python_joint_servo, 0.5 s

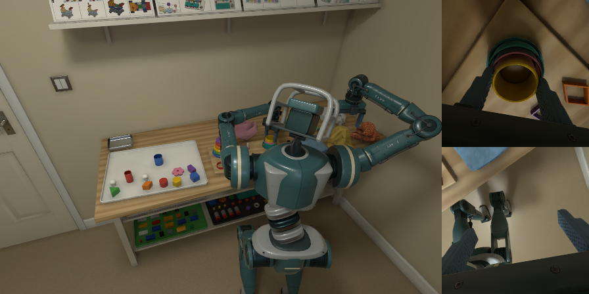R joints 0 122 38 114 -43 105 -138, 285 -304 289, 0 0 -100, 0 -100 0, 110. L joints 97 9 -90 75 -84 92 16, 497 -7 74, 0 0 -100, -77 -64 0, 57. Torso joints 254. Base. Camera -743 277 909, 81 1 -59, 0 -100 -1
right.servo_j([0.004, 2.129, 0.671, 1.995, -0.758, 1.839, -2.401])
right.gripper.move(0.110)
left.servo_j([1.692, 0.163, -1.575, 1.315, -1.460, 1.612, 0.271])
left.gripper.move(0.057)
torso.move(0.254)
base.move(0.000, 0.000, 0.000)

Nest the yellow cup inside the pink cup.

right.servo_j([0.003, 2.129, 0.671, 1.994, -0.758, 1.839, -2.402])
left.servo_j([1.687, 0.164, -1.578, 1.317, -1.464, 1.608, 0.272])
left.gripper.move(0.069)
